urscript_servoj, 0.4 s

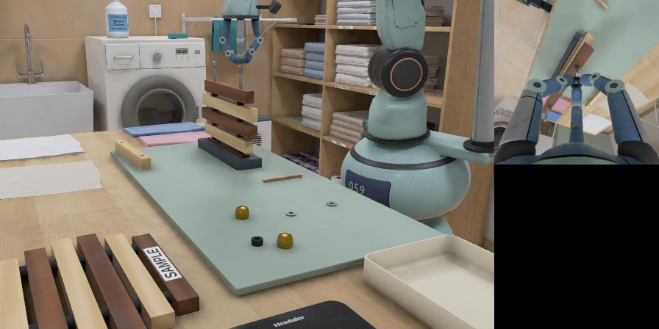R joints 31 -3 107 4 69 -25, 326 -187 279, 0 0 -100, 99 -13 0, 14, tips 0 -15 146, 13 7 146, -13 8 146. Torso joints 280. Base. Camera 1039 795 363, -58 -77 -28, -80 60 1
servoj([0.5442, -0.0552, 1.8741, 0.0770, 1.2089, -0.4369])
rq_move(231)
set_thumb([0.000, -0.015, 0.146])
set_index([0.013, 0.007, 0.146])
set_middle([-0.013, 0.008, 0.146])
set_torso([0.280])
set_base([0.000, 0.000, 0.0000])

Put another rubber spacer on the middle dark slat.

servoj([0.5376, -0.0507, 1.8784, 0.0742, 1.1980, -0.4301])
rq_move(255)
set_thumb([0.000, -0.009, 0.143])
set_index([0.005, 0.003, 0.142])
set_middle([-0.005, 0.003, 0.142])
